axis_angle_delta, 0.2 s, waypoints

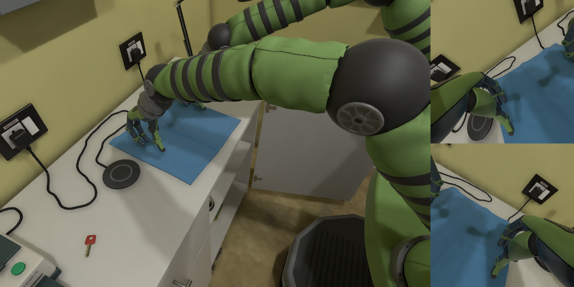R 765 -72 844, -7 1 -100, 99 -11 -7, 46, tips 15 11 146, 23 71 144, 6 72 144. L 786 141 849, -7 1 -100, -99 8 7, 46, tips 15 -10 146, 23 -71 144, 6 -71 144. Camera 412 539 1379, 29 -63 -72, -91 -41 0

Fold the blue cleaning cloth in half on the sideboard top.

right position: 0.1 -0.3 -2.2; rotation: 0.08 -0.99 0.06 0.1; gripper: 4.6; thumb: 0.0 -0.1 0.0; index: 0.0 0.0 0.0; middle: 0.0 0.0 0.0
left position: 0.0 -0.4 -2.6; rotation: -0.13 -0.04 -0.99 0.7; thumb: 0.0 0.0 0.0; index: 0.0 0.0 0.0; middle: 0.0 0.0 0.0
